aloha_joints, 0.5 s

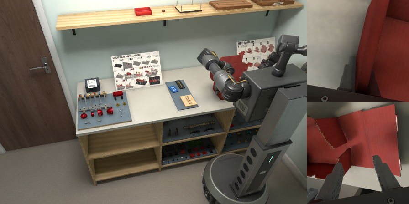R joints 100 58 -113 110 -52 17 -33, 481 -292 920, 1 47 -88, -4 -88 -47, 50. L joints 95 2 -123 106 -60 -20 10, 487 56 818, 27 -1 -96, -3 -100 0, 9. Torso joints 723. Base. Camera -801 983 2037, 72 -20 -66, -27 -96 0
[1.652, 0.042, -2.142, 1.846, -1.044, -0.342, 0.170, 0.08, 1.748, 1.011, -1.970, 1.915, -0.911, 0.295, -0.581, 0.46, 0.723, 0.000, 0.000, 0.000]

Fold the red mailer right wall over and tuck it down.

[1.648, 0.038, -2.147, 1.848, -1.044, -0.359, 0.175, 0.00, 1.655, 0.952, -2.034, 1.682, -0.938, 0.436, -0.788, 0.42, 0.723, 0.000, 0.000, 0.000]
